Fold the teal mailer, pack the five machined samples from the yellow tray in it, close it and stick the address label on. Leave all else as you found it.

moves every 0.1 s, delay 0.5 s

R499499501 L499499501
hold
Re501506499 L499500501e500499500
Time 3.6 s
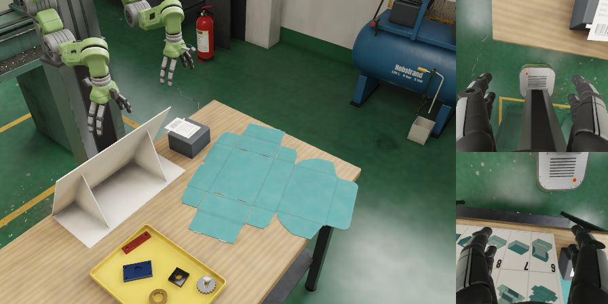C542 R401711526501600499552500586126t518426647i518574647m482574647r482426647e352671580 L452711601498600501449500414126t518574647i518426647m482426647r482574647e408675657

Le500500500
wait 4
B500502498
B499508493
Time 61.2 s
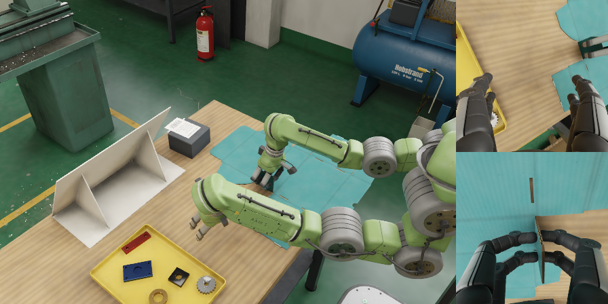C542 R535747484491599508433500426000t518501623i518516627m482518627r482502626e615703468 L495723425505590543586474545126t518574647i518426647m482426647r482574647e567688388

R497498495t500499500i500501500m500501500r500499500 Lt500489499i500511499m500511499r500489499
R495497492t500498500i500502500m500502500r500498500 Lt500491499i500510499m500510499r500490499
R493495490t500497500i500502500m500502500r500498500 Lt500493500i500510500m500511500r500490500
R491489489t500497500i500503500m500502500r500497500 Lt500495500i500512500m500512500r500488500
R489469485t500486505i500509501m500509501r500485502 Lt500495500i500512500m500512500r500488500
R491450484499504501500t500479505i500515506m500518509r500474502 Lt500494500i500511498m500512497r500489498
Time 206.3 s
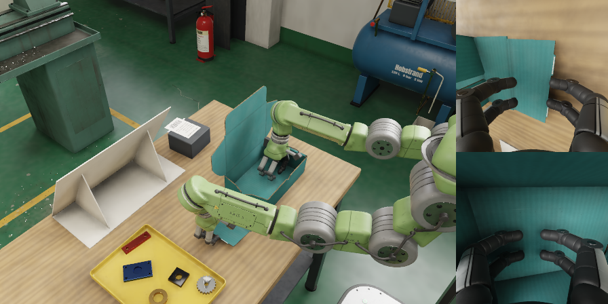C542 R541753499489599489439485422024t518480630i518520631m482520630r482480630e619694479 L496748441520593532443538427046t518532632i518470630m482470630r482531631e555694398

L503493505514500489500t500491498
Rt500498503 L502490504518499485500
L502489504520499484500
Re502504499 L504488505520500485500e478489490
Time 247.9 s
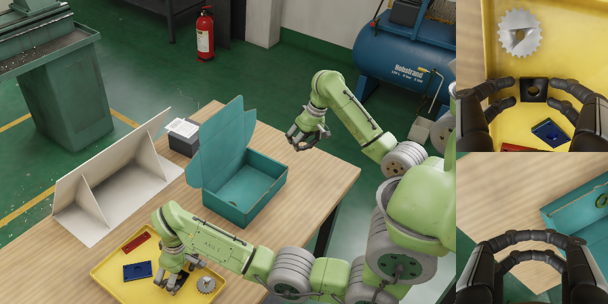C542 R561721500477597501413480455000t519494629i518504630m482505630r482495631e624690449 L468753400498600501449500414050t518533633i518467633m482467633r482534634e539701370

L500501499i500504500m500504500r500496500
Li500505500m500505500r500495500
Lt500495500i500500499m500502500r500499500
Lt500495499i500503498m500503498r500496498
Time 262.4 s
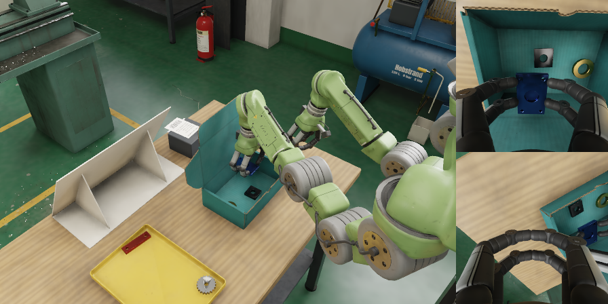C542 R561721500477597501413480455000t519494629i518504630m482505630r482495631e624690449 L519734490498600500439499421042t518529632i518471631m482471631r482528631e550675418

hold
hold
L500509498
L499520497
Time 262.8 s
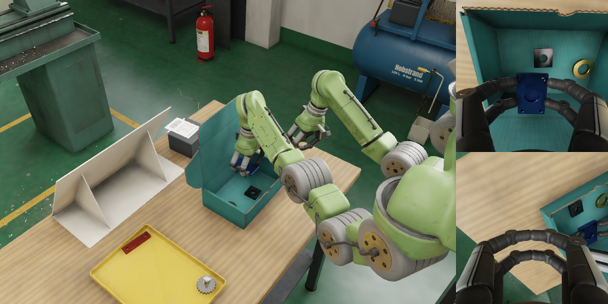C542 R561721500477597501413480455000t519494629i518504630m482505630r482495631e624690449 L519734490498600501439499421042t518529632i518471631m482471631r482528631e550676418

L498527497
L498526497
L499527497
L499526497
L499518498
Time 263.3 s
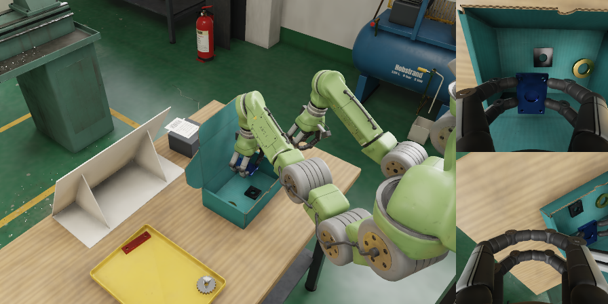C542 R561721500477597501413480455000t519494629i518504630m482505630r482495631e624690449 L519737490498600501439499421042t518529632i518471631m482471632r482529631e550677418

L499509498
L500509497
hold
hold
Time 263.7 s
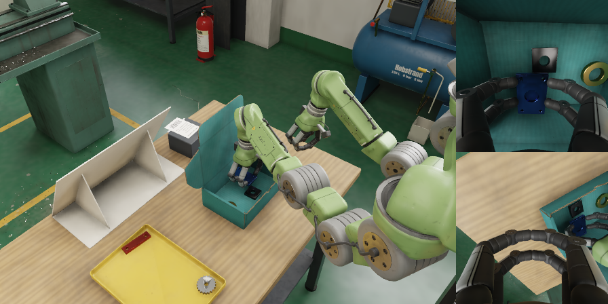C542 R561721500477597501413480455000t519494629i518504630m482505630r482495631e624690449 L518748490498600500439499420042t518529632i518471631m482471632r482529631e550682418

Li500513497r500488495
hold
L501506497500500501500
L500501497501500502500
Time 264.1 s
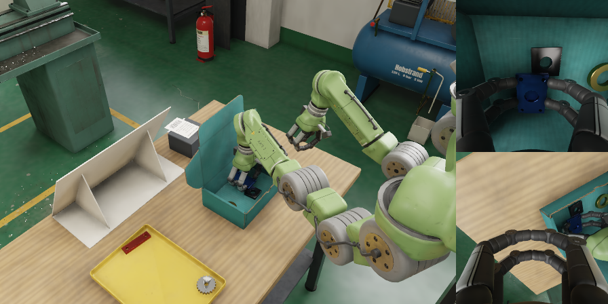C542 R561721500477597501413480455000t519494629i518504630m482505630r482495631e624690449 L518750490498600501439500420043t518530631i518471630m482471632r482529631e549682418

L499496497503500504500
L498494497505500507500
L497494498507500509500i499514496m499515493r499488495
L497496498506500508500
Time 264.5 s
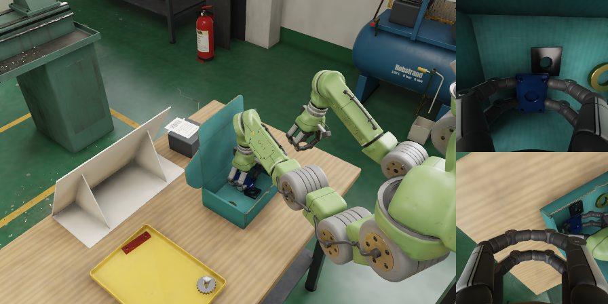C542 R561721500477597501413480455000t519494629i518504630m482505630r482495631e624690449 L518750490499600501439500420043t518530631i518470630m482471632r482529631e549682418

L498499498504500506500
L499503499
L500506499
L501506497499500499500
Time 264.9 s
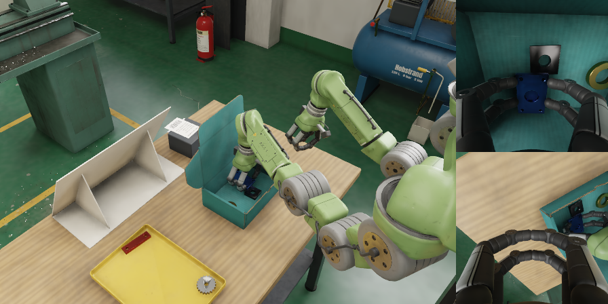C542 R561721500477597501413480455000t519494629i518504630m482505630r482495631e624690449 L517749490492600505439500420043t518530632i518471631m482471632r482529631e552688413

L503506496499500498500
L506506494497500496500
L508506492496500495500i499513497m499514494r499488495
L505509495494500493500
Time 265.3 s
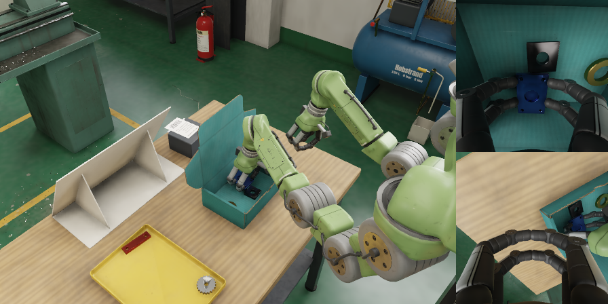C542 R561721500477597501413480455000t519494629i518504630m482505630r482495631e624690449 L516749490485598510439499420043t518530632i518471631m482471631r482529631e554690411

L500510499493500492500
L499510499495500494500
Lt501492498i499512497
L501507497i499512497m500501499r500498499
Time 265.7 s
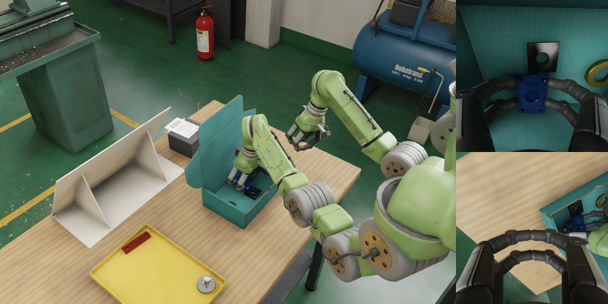C542 R561721500477597501413480455000t519494629i518504630m482505630r482495631e624690449 L517749489489599508440500420043t518530631i518471631m482471631r482529631e553689412

hold
L501506497t500495499i499508498m500495502r500504501
L501502497t500499501i499504499m500492503r500509503
L500498498
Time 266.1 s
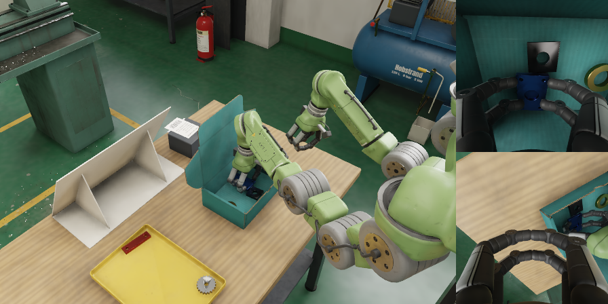C542 R561721500477597501413480455000t519494629i518504630m482505630r482495631e624690449 L517750489498600502440500420043t518530631i518471631m482484626r482518627e549683417

L499496499
L498495500t500497497i500506499m500501501r500498500
L499497500t500495495i500507499m500503500r500496499
L499500500i500508498m500504499
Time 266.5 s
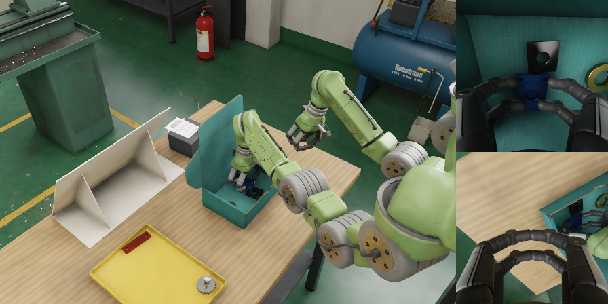C542 R561721500477597501413480455000t519494629i518504630m482505630r482495631e624690449 L517750489498600502439500420043t519530631i518471631m482482627r482519627e549683417

L499503500t500494497i500510497m500504499r500496499
L500505500t500491498i500514496m500507499r500493499
L501506499t500490497i500515495m500507498r500493498
L501505498t499489496i500516494r500494498
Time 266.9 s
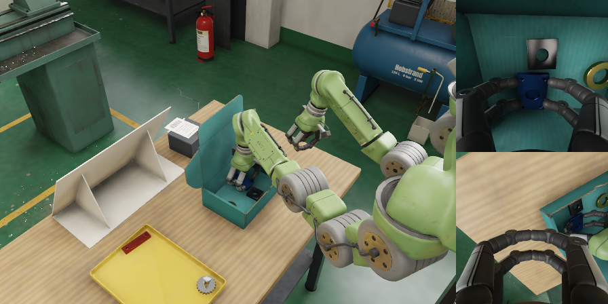C542 R561721500477597501413480455000t519494629i518504630m482505630r482495631e624690449 L516749489498600501440500420042t519530631i518472631m482477629r482524629e549682417

Li500518494m500504499
hold
Lt500488495i500519492m500503499r500497499
Li500520492
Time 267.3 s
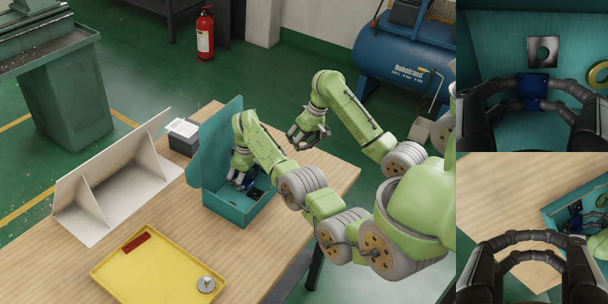C542 R561721500477597501413480455000t519494629i518504630m482505630r482495631e624690449 L516751490498600501440500420042t519530630i518471632m482484628r482518628e549682418

Lt501490496i500516494
Lt500497498i500506498m500499500r500501500
L501501498t500501500i500499500r500503500
Lt500501501i500498500m500497501r500504501
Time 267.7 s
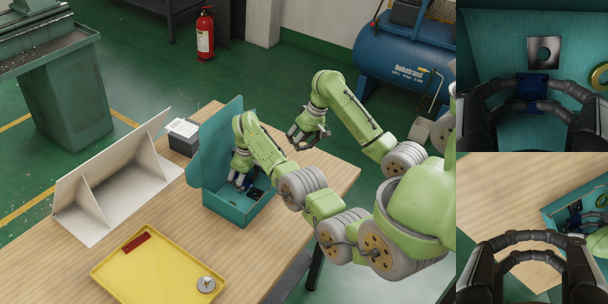C542 R561721500477597501413480455000t519494629i518504630m482505630r482495631e624690449 L516752489498600501440500420042t518530631i518471633m482488626r482514626e549683418

Lt500502504i500497501m500497501
Lt499503505i500496501m500496501r500503501
Lt499505508i500493503m500492501r500508501
Lt500509509i500494503m500484503r500516506
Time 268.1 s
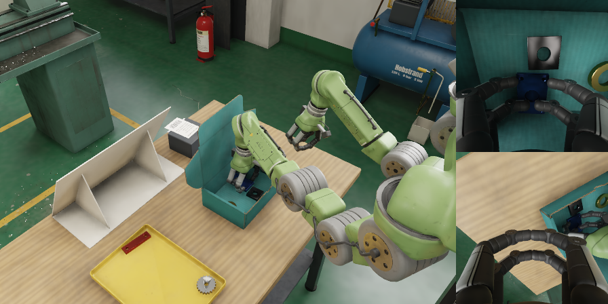C542 R561721500477597501413480455000t519494629i518504630m482505630r482495631e624690449 L516752489498600501440500420042t518530631i518472632m482489626r482512626e549683418

Lt501505506m500482508r500516508
Lt501508504i500499501m500486508r500512507
Lt501507501i500501500m500492505r500506503
Lt501507499r500503501
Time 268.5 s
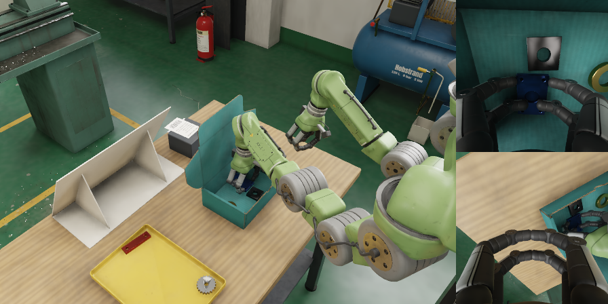C542 R561721500477597501413480455000t519494629i518504630m482505630r482495631e624690449 L516752489498600501440500420047t518532635i518469633m482486626r482516626e549683418

Lt501504497m500498500
Lt500507499
Lt500504499
Lt500502500
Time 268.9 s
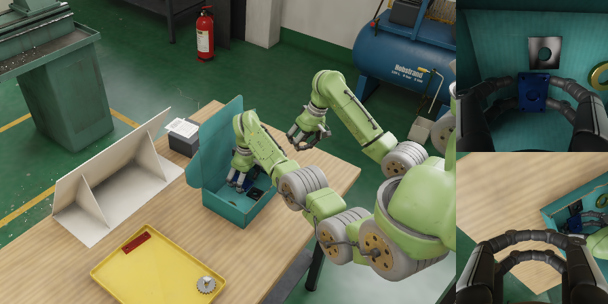C542 R561721500477597501413480455000t519494629i518504630m482505630r482495631e624690449 L516751490497600501440499420056t518536642i518464636m482467635r482533635e549682418

hold
L500496498t500499500
L499474498t500498500e499494501
L498450496t500498502
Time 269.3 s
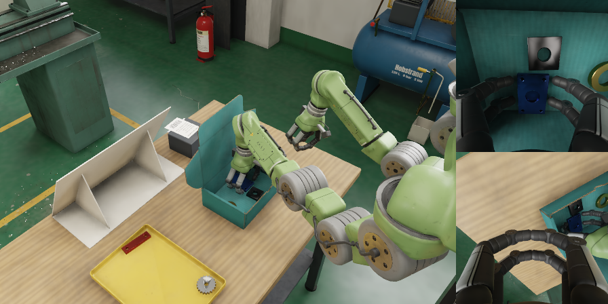C542 R561721500477597501413480455000t519494629i518504630m482505630r482495631e624690449 L516752489497600501440499420059t519540639i518464636m482465635r482535635e549683418

L494441484
L491449468500500501500t500499500
L483463453501500501500t500498497
L478476443501500501500t500497495
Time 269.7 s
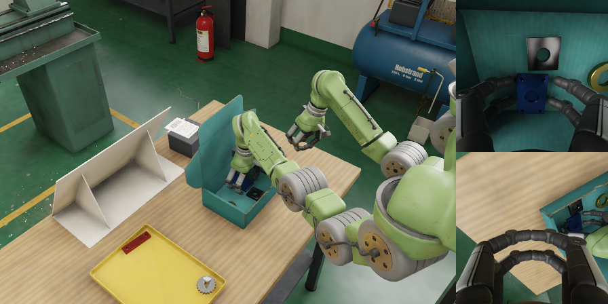C542 R561721500477597501413480455000t519494629i518504630m482505630r482495631e624690449 L516749489498600501440499420059t519540638i518464636m482465635r482535635e549682417

L476486438502500500500
L477489436502500499500
L478491435503501498500
L478492434503501497500
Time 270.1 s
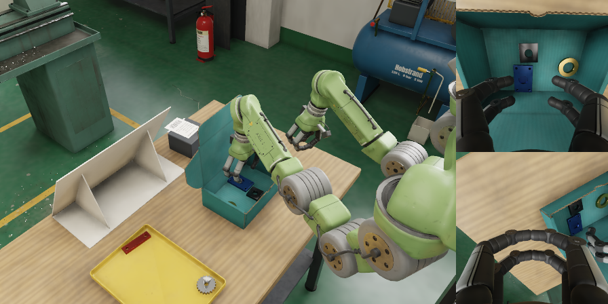C542 R561721500477597501413480455000t519494629i518504630m482505630r482495631e624690449 L512728479496600503439500420057t519538639i518464636m482465635r482535635e550679408

L479495435504501496500e499506462
L481498435505501495500e500506465
L483501432505501493500e499508466
L485504431506501492500
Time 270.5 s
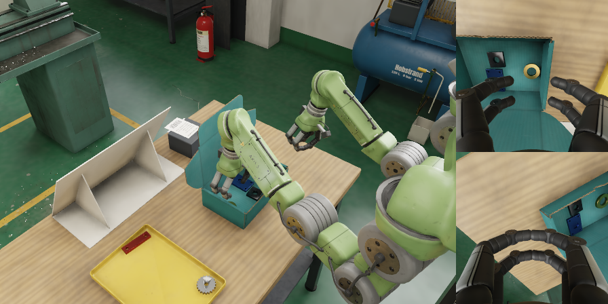C542 R561721500477597501413480455000t519494629i518504630m482505630r482495631e624690449 L504724457496600507439503421055t519535635i518464636m482465635r482535635e550683394

L490513432506501491500
L495523438506502491500
L499539453504501492500
L500548471502501495500
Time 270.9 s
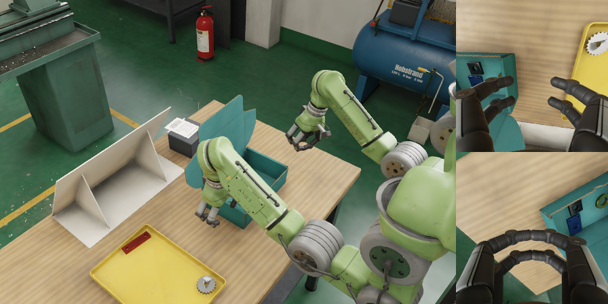C542 R561721500477597501413480455000t519494629i518504630m482505630r482495631e624690449 L496722427503599516439514422055t519535635i518464636m482465635r482535635e551687374

L501536486501500497500
L500514495
hold
hold
